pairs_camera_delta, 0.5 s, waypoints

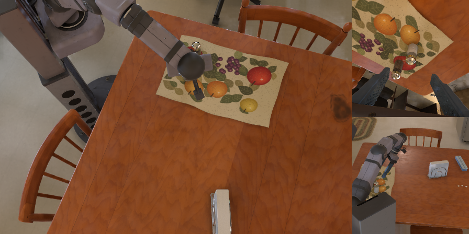R 39 -174 1120, 0 -17 99, -99 16 3, 90. Camera 1166, -5 -34 -94

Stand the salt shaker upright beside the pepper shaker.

position x=-1 y=-6 z=-21 rotation rx=+0.3 ry=-0.2 rz=+0.0
